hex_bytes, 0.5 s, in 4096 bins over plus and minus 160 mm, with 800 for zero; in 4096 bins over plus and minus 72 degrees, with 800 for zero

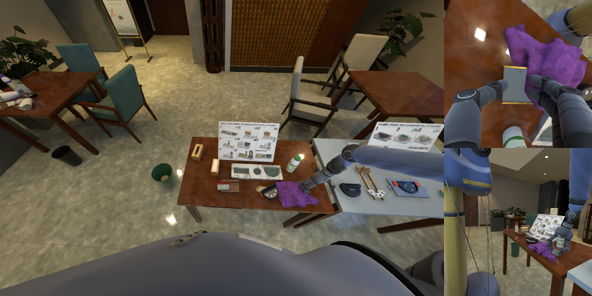R 558 945 378, -25 96 -10, -90 -26 -35, 39, tips 0 -30 177, 15 32 179, -15 31 178. Base. Camera 1742, 0 80 60, 100 1 0

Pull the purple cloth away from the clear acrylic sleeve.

8008878346ED802809FFF8008F079C8007457C08007547C2800800800
